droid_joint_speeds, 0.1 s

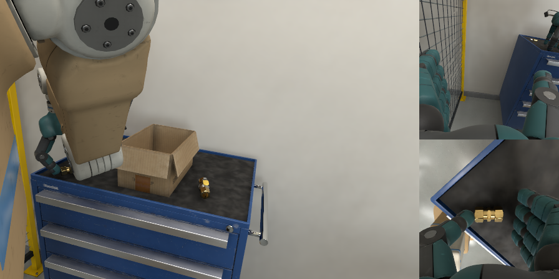R joints 38 9 77 7 -111 91, 597 -242 997, 3 -7 -100, 12 -99 8, 73, tips 0 -41 180, 43 58 184, 14 58 184, -14 58 184, -43 58 184. L joints 4 34 66 131 -58 -6, 563 336 995, 70 -71 -7, -69 -70 18, 156, tips 0 97 180, 43 -93 183, 14 -93 183, -14 -93 183, -43 -93 183. Torso joints 680. Camera -247 -195 1381, 78 -54 -32, -53 -84 11

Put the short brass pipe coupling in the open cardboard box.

[0.00, -0.02, -0.05, -0.02, 0.05, 0.00, 0.53, 0.000, 0.000, 0.000, 0.000, 0.000, 0.000, 0.000, 0.000, 0.000, 0.000, 0.000, 0.000, 0.000, 0.000, 0.000, 0.00, 0.00, 0.00, 0.00, 0.00, 0.00, 0.00, 0.000, 0.000, 0.000, 0.000, 0.000, 0.000, 0.000, 0.000, 0.000, 0.000, 0.000, 0.000, 0.000, 0.000, 0.000, 0.000]
